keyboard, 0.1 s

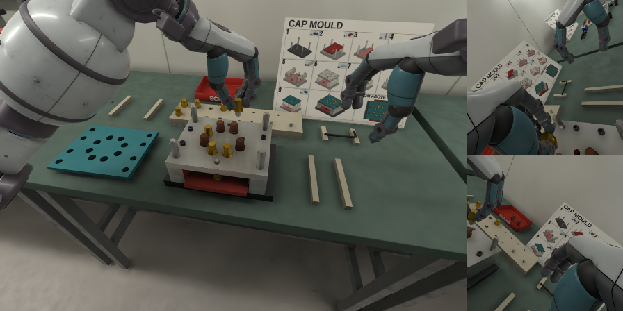R 244 219 331, -1 99 12, -9 -12 99, 70, tips 22 13 153, 33 103 155, 9 103 154. L 6 231 410, 10 99 6, -86 12 -50, 7, tips 22 -44 153, 34 -74 154, 9 -69 153. Base. Camera 412, 0 70 72, 100 0 0

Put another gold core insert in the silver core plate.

L> d3 f9 s4 x7
